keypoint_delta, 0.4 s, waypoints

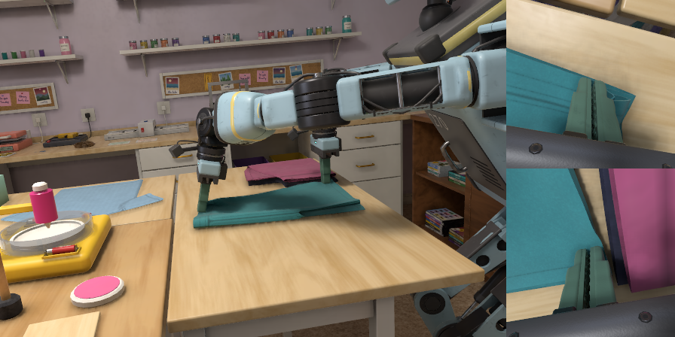R 177 317 1139, -1 100 1, -15 -1 99, 2. L -153 318 982, -26 97 -4, -16 0 99, 2. Base. Camera 1099, -2 23 97, 100 9 0

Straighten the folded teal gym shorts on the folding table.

R500497499506500463494498542 L500497501494499540507499461 B500500500
